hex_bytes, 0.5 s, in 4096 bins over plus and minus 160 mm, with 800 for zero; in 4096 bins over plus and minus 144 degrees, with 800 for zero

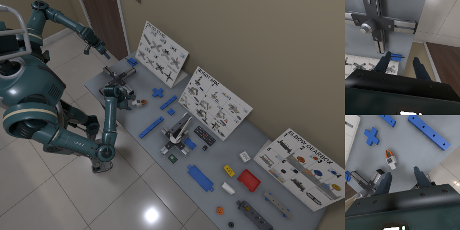R -212 987 575, 25 94 22, 12 20 -97, 60. L -412 980 960, 23 96 19, -65 0 76, 60. Base. Camera 1158, 5 89 45, 100 -5 0

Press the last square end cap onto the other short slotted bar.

done
